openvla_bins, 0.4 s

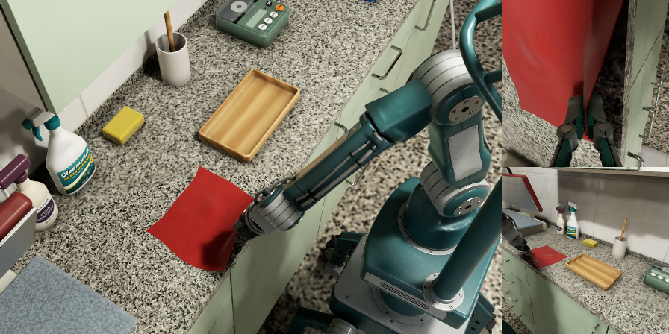R -23 129 1244, -41 27 87, 72 68 12, 2. Base. Camera 2045, 0 -57 -82

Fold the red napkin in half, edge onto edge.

120 122 128 96 166 101 0 128 128 128
